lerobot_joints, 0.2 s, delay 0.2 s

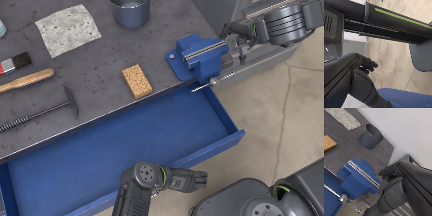R joints 126 19 -100 107 -94 80 -91, 473 20 368, 0 0 -100, 100 0 0, 81, tips 13 -10 103, 18 89 104, 3 89 105, -11 90 102, -24 88 86. L joints 73 101 -96 134 130 -64 -139, 260 255 148, 34 -44 -83, 77 63 -2, 81, tips 12 11 103, 18 -90 104, 3 -89 105, -11 -90 102, -23 -88 86. Torso joints 680. Camera 134 397 955, 40 -20 -90, -44 -90 0
{"right_j1.pos": 125.8, "right_j2.pos": 18.6, "right_j3.pos": -99.9, "right_j4.pos": 106.9, "right_j5.pos": -94.1, "right_j6.pos": 80.5, "right_j7.pos": -91.2, "right_grip.pos": 100, "right_thumb_x.pos": 12.5, "right_thumb_y.pos": -10.3, "right_thumb_z.pos": 103.3, "right_index_x.pos": 17.8, "right_index_y.pos": 89.0, "right_index_z.pos": 104.3, "right_middle_x.pos": 3.3, "right_middle_y.pos": 89.5, "right_middle_z.pos": 105.3, "right_ring_x.pos": -10.6, "right_ring_y.pos": 89.9, "right_ring_z.pos": 102.2, "right_little_x.pos": -23.7, "right_little_y.pos": 87.8, "right_little_z.pos": 85.8, "left_j1.pos": 73.1, "left_j2.pos": 101.3, "left_j3.pos": -96.0, "left_j4.pos": 133.7, "left_j5.pos": 129.5, "left_j6.pos": -63.5, "left_j7.pos": -139.2, "left_grip.pos": 100, "left_thumb_x.pos": 12.3, "left_thumb_y.pos": 10.5, "left_thumb_z.pos": 103.2, "left_index_x.pos": 17.8, "left_index_y.pos": -89.6, "left_index_z.pos": 104.0, "left_middle_x.pos": 2.9, "left_middle_y.pos": -89.3, "left_middle_z.pos": 105.1, "left_ring_x.pos": -10.9, "left_ring_y.pos": -89.6, "left_ring_z.pos": 102.3, "left_little_x.pos": -23.2, "left_little_y.pos": -87.9, "left_little_z.pos": 85.7, "t1.pos": 680.1}

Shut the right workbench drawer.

{"right_j1.pos": 125.7, "right_j2.pos": 18.5, "right_j3.pos": -100.0, "right_j4.pos": 106.8, "right_j5.pos": -94.2, "right_j6.pos": 80.4, "right_j7.pos": -91.3, "right_grip.pos": 100, "right_thumb_x.pos": 12.5, "right_thumb_y.pos": -10.3, "right_thumb_z.pos": 103.3, "right_index_x.pos": 17.8, "right_index_y.pos": 89.0, "right_index_z.pos": 104.3, "right_middle_x.pos": 3.3, "right_middle_y.pos": 89.5, "right_middle_z.pos": 105.3, "right_ring_x.pos": -10.6, "right_ring_y.pos": 89.9, "right_ring_z.pos": 102.2, "right_little_x.pos": -23.7, "right_little_y.pos": 87.8, "right_little_z.pos": 85.8, "left_j1.pos": 65.3, "left_j2.pos": 97.3, "left_j3.pos": -106.4, "left_j4.pos": 129.3, "left_j5.pos": 124.8, "left_j6.pos": -54.9, "left_j7.pos": -155.0, "left_grip.pos": 100, "left_thumb_x.pos": 12.4, "left_thumb_y.pos": 10.6, "left_thumb_z.pos": 103.3, "left_index_x.pos": 17.7, "left_index_y.pos": -89.8, "left_index_z.pos": 104.2, "left_middle_x.pos": 3.0, "left_middle_y.pos": -89.5, "left_middle_z.pos": 105.1, "left_ring_x.pos": -10.9, "left_ring_y.pos": -89.6, "left_ring_z.pos": 102.3, "left_little_x.pos": -23.2, "left_little_y.pos": -88.2, "left_little_z.pos": 85.8, "t1.pos": 680.1}
